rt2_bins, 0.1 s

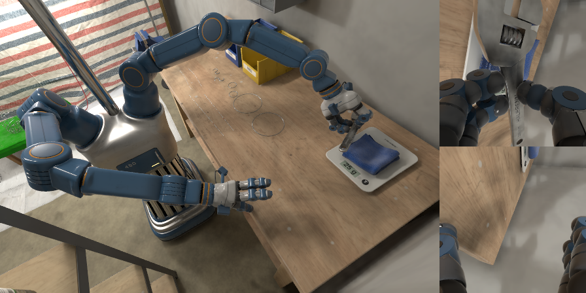R 633 290 87, 48 82 -32, 16 28 95, 115, tips 0 -71 116, 15 71 117, -15 70 117. L 599 666 115, 68 24 -70, 62 32 72, 9, tips 0 15 109, 15 -17 109, -15 -15 109. Camera 825 170 642, -58 18 -80, 47 87 -14

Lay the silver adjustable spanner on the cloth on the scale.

0 128 128 128 128 128 128 0 128 128 128 128 128 128 128 128 128 138 130 126 124 118 133 255 128 128 128 128 128 128 128 128 128
